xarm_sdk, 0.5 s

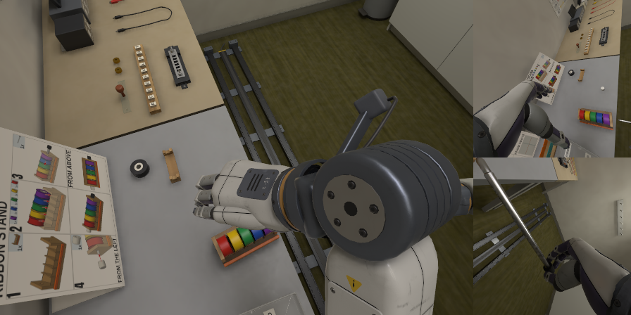R 468 -343 51, -29 -39 -87, 80 -61 0, 13, tips 16 32 124, 25 61 125, 4 60 124, -9 40 58, -19 35 60. L 622 -65 438, 0 0 -100, -100 0 0, 96, tips 15 12 123, 21 -106 124, 4 -106 125, -13 -107 122, -28 -104 102. Base. Camera 572 50 814, 23 -41 -88, -90 -43 -4
right.set_servo_cartesian([468.2, -343.4, 50.5, 179.9, 29.2, 52.7])
right.set_gripper_position(119)
right.move_thumb(15.9, 32.4, 123.7)
right.move_index(25.1, 61.4, 125.3)
right.move_middle(4.1, 60.3, 124.3)
right.move_ring(-9.4, 40.4, 58.1)
right.move_little(-18.6, 35.1, 59.6)
left.set_servo_cartesian([621.5, -65.4, 437.6, 180.0, 0.0, -90.0])
left.set_gripper_position(850)
left.move_thumb(15.0, 12.0, 123.1)
left.move_index(21.1, -105.6, 124.2)
left.move_middle(4.0, -106.2, 125.3)
left.move_ring(-12.6, -106.9, 121.5)
left.move_little(-28.2, -104.4, 102.2)
base.move(0.0, 0.0, 0.0)

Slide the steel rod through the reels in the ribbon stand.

right.set_servo_cartesian([473.1, -337.8, 50.3, 180.0, 32.5, 53.8])
right.set_gripper_position(0)
right.move_thumb(19.4, 68.7, 105.7)
right.move_index(21.0, 41.4, 116.9)
right.move_middle(5.3, 43.5, 115.6)
right.move_ring(-9.7, 40.8, 57.9)
right.move_little(-17.6, 35.3, 60.0)
left.set_servo_cartesian([621.6, -65.0, 437.4, 180.0, 0.0, -90.0])
